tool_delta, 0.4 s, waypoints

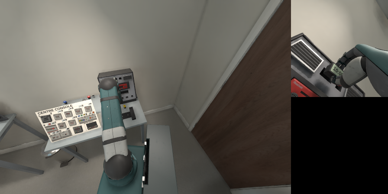R -309 568 799, -23 30 93, -10 -95 29, 25, tips 14 26 124, 21 65 125, 4 66 125. Base. Head -86 45. Camera 902, 0 70 71, 100 0 0

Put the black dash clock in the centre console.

R501500502500500500485t504522493i500487496m500492497 B500500500 E501500
